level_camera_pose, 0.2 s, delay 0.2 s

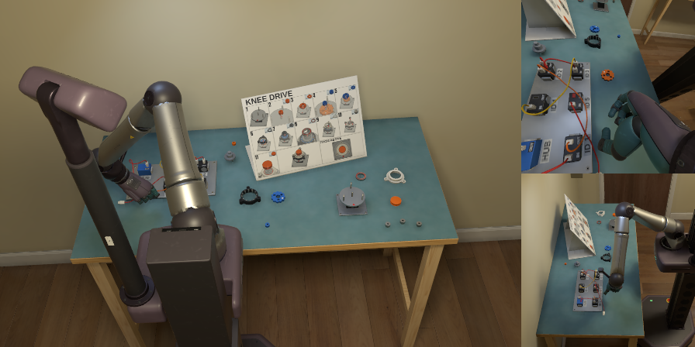R -481 1352 1228, -9 90 43, 85 29 -43, 11, tips 17 28 107, 17 66 108, 7 44 74, -10 40 66, -22 39 60. Base. Camera 1429, -5 72 69, 100 7 0
R380838557491590543585529457011t500500500i500500500m500500500r500500500l500500500 B500500500

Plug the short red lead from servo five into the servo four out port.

R369838556477594526570534437012t500499500
